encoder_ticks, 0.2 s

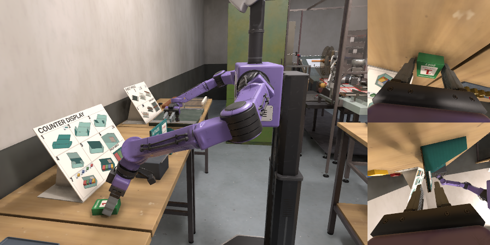R joints 77 68 75 82 12 -75 -91, 518 -259 988, 10 95 -31, -99 11 0, 30. L joints 49 80 111 94 51 54 -161, 543 493 901, 46 9 -88, -18 98 0, 68. Torso joints 828. Base. Camera 178 1159 1374, 16 -95 -27, -99 -16 -3
2927,2818,2902,2976,2188,1193,1014,30,2604,2957,3308,3122,2629,2665,216,68,828,0,0,2048

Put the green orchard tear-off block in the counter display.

2927,2818,2902,2976,2188,1193,1014,30,2604,2957,3308,3122,2629,2665,216,62,828,0,0,2048
